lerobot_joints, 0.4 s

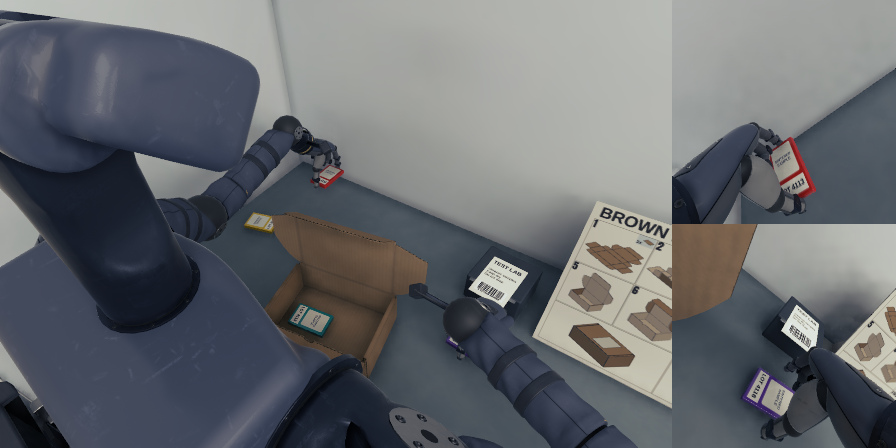R joints 42 42 -76 113 15 -75 76, 483 -139 887, 0 0 -100, 100 -3 0, 56, tips 15 -3 125, 15 93 127, 6 43 75, -10 40 66, -21 39 60. L joints 40 28 -8 58 31 -61 -7, 683 420 925, -1 0 -100, -100 -4 1, 56, tips 15 0 125, 15 -96 126, 6 -45 63, -10 -42 56, -22 -42 51. Torso joints 807. Base. Camera 3 -264 1655, 51 51 -69, 64 -76 -9
{"right_j1.pos": 42.1, "right_j2.pos": 41.7, "right_j3.pos": -75.7, "right_j4.pos": 112.6, "right_j5.pos": 14.9, "right_j6.pos": -74.5, "right_j7.pos": 75.9, "right_grip.pos": 58, "right_thumb_x.pos": 15.5, "right_thumb_y.pos": -2.8, "right_thumb_z.pos": 124.8, "right_index_x.pos": 15.4, "right_index_y.pos": 93.3, "right_index_z.pos": 127.2, "right_middle_x.pos": 5.8, "right_middle_y.pos": 43.4, "right_middle_z.pos": 74.5, "right_ring_x.pos": -10.0, "right_ring_y.pos": 39.8, "right_ring_z.pos": 66.5, "right_little_x.pos": -21.2, "right_little_y.pos": 39.2, "right_little_z.pos": 59.7, "left_j1.pos": 40.2, "left_j2.pos": 28.0, "left_j3.pos": -8.3, "left_j4.pos": 57.7, "left_j5.pos": 31.1, "left_j6.pos": -61.3, "left_j7.pos": -6.9, "left_grip.pos": 58, "left_thumb_x.pos": 14.7, "left_thumb_y.pos": 0.4, "left_thumb_z.pos": 125.1, "left_index_x.pos": 15.3, "left_index_y.pos": -95.8, "left_index_z.pos": 125.9, "left_middle_x.pos": 6.3, "left_middle_y.pos": -44.6, "left_middle_z.pos": 62.9, "left_ring_x.pos": -10.1, "left_ring_y.pos": -42.3, "left_ring_z.pos": 55.9, "left_little_x.pos": -22.1, "left_little_y.pos": -42.1, "left_little_z.pos": 51.0, "t1.pos": 806.6, "forward.pos": 0.0, "left.pos": 0.0, "turn_left.pos": 0.0}

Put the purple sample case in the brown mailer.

{"right_j1.pos": 39.9, "right_j2.pos": 40.6, "right_j3.pos": -76.4, "right_j4.pos": 109.0, "right_j5.pos": 12.1, "right_j6.pos": -71.4, "right_j7.pos": 76.6, "right_grip.pos": 49, "right_thumb_x.pos": 15.5, "right_thumb_y.pos": 7.9, "right_thumb_z.pos": 125.6, "right_index_x.pos": 15.4, "right_index_y.pos": 91.9, "right_index_z.pos": 127.3, "right_middle_x.pos": 5.8, "right_middle_y.pos": 43.4, "right_middle_z.pos": 73.5, "right_ring_x.pos": -10.0, "right_ring_y.pos": 40.8, "right_ring_z.pos": 65.5, "right_little_x.pos": -21.2, "right_little_y.pos": 39.2, "right_little_z.pos": 58.7, "left_j1.pos": 40.3, "left_j2.pos": 28.0, "left_j3.pos": -8.3, "left_j4.pos": 57.6, "left_j5.pos": 31.1, "left_j6.pos": -61.2, "left_j7.pos": -7.0, "left_grip.pos": 42, "left_thumb_x.pos": 16.6, "left_thumb_y.pos": -41.4, "left_thumb_z.pos": 121.0, "left_index_x.pos": 17.8, "left_index_y.pos": -53.4, "left_index_z.pos": 122.9, "left_middle_x.pos": 6.3, "left_middle_y.pos": -44.6, "left_middle_z.pos": 62.8, "left_ring_x.pos": -10.2, "left_ring_y.pos": -42.5, "left_ring_z.pos": 55.8, "left_little_x.pos": -21.5, "left_little_y.pos": -41.7, "left_little_z.pos": 51.2, "t1.pos": 806.6, "forward.pos": 0.1, "left.pos": 0.0, "turn_left.pos": 0.0}
